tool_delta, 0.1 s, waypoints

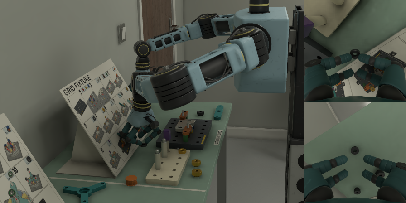R -65 564 1828, -3 100 -4, 75 -1 -66, 30, tips 19 -22 108, 19 24 109, -19 23 108, -19 -24 109. L -67 565 1333, -10 98 16, -84 0 -54, 11, tips 19 13 109, 19 -14 109, -19 -11 107, -19 11 107. Base. Camera 596, -1 30 95, 100 5 0

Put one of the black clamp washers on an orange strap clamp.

R501498509501500500501t500499500i500499500m500501500r500501500 L439425456508500539489t500497499i500503498m500500500r500500500 B500500500
